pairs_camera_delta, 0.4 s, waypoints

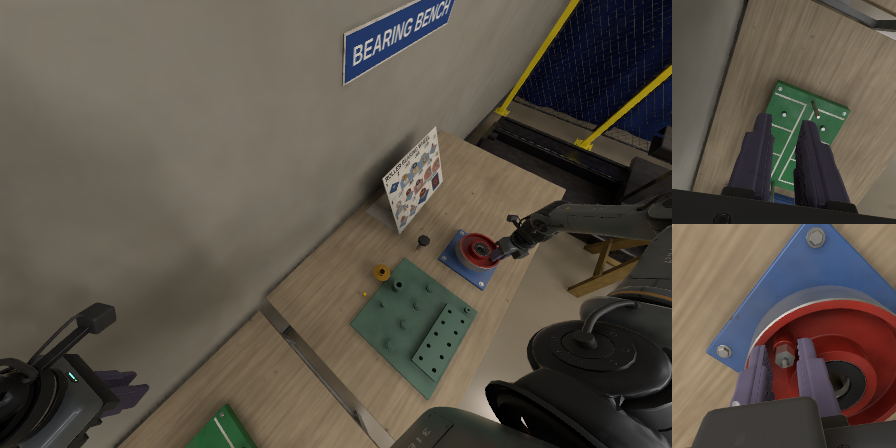R 616 123 855, 0 52 85, -99 11 -7, 23. L -310 246 334, 0 51 86, 86 44 -27, 21. Base. Head -34 59. Camera 1765, 0 -51 -86

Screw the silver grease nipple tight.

R: position x=+0 y=+0 z=+0 rotation rx=+0.0 ry=-26.5 rz=-44.3 | base forward=+0 left=+0 turn_left=+0.0
